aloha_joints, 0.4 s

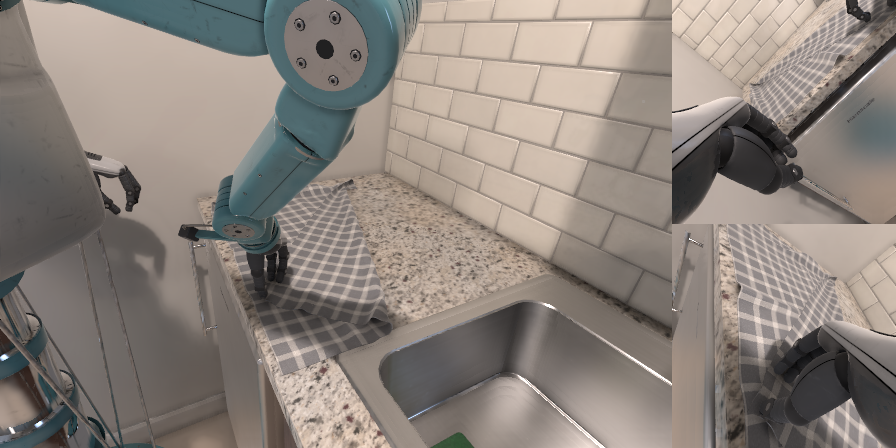R joints -2 84 -65 125 -23 -39 102, 234 -359 927, 0 0 -100, 100 7 0, 33, tips 15 22 125, 21 71 126, 4 70 125. L joints 1 26 -43 123 16 -56 3, 308 32 976, 12 -13 -98, -66 73 -18, 10, tips 15 -34 124, 21 -59 125, 4 -60 125. Torso joints 491. Camera -243 -619 1324, 85 25 -46, 30 -95 5
[0.010, 0.446, -0.757, 2.149, 0.272, -0.985, 0.061, 0.10, 0.015, -0.034, 0.124, 0.021, -0.059, 0.125, 0.004, -0.060, 0.125, -0.028, 1.469, -1.130, 2.177, -0.407, -0.688, 1.779, 0.34, 0.015, 0.022, 0.125, 0.021, 0.071, 0.126, 0.004, 0.070, 0.125, 0.491]

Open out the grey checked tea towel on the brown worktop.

[0.010, 0.446, -0.757, 2.149, 0.271, -0.986, 0.061, 0.10, 0.015, -0.034, 0.124, 0.021, -0.059, 0.125, 0.004, -0.060, 0.125, -0.022, 1.468, -1.129, 2.175, -0.379, -0.680, 1.759, 0.15, 0.015, 0.032, 0.124, 0.021, 0.060, 0.125, 0.004, 0.062, 0.125, 0.491]
